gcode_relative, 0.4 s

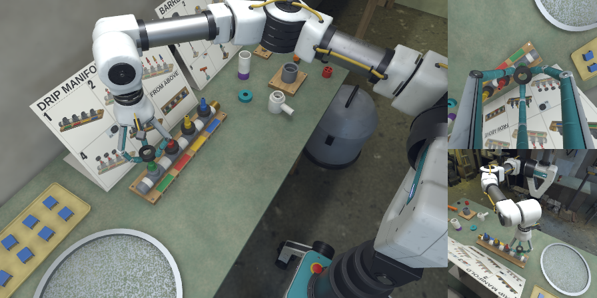R 626 106 147, 1 0 -100, 93 37 1, 36, tips 0 -24 199, 22 13 199, -21 13 200. Base. Camera 223 403 827, 29 -49 -82, -85 -52 1

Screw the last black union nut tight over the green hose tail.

G91 G1 X0.3 Y-0.3 Z-32.4 A0.0 B0.0 C0.0 S21.6
